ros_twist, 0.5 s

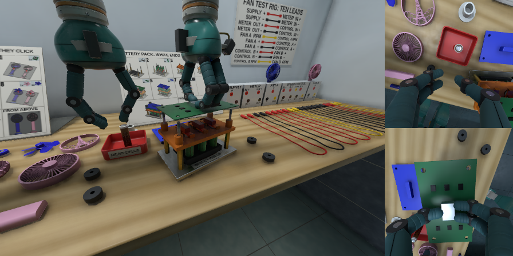R 466 -51 124, 0 0 -100, -89 -46 0, 16, tips 0 -18 129, 12 15 130, -12 15 130. L 450 124 113, 0 0 -100, 47 -88 0, 20, tips 0 19 146, 12 -18 147, -12 -18 147. Head -6 25. Camera 195 -10 200, 90 -9 -42, -10 -99 0

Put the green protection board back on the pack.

right_twist: {linear: {x: -0.004, y: -0.001, z: -0.014}, angular: {x: -0.02, y: 0.02, z: 0.02}}
right_gripper: {position: 0.002}
right_thumb: {thumb_x: 0.000, thumb_y: 0.000, thumb_z: 0.000}
right_index: {index_x: 0.000, index_y: 0.000, index_z: 0.000}
right_middle: {middle_x: 0.000, middle_y: 0.000, middle_z: 0.000}
left_twist: {linear: {x: 0.000, y: 0.000, z: 0.000}, angular: {x: 0.00, y: 0.00, z: 0.00}}
left_gripper: {position: 0.021}
left_thumb: {thumb_x: 0.000, thumb_y: 0.000, thumb_z: 0.000}
left_index: {index_x: 0.000, index_y: 0.000, index_z: 0.000}
left_middle: {middle_x: 0.000, middle_y: 0.000, middle_z: 0.000}
head: {pan: 0.00, tilt: 0.00}
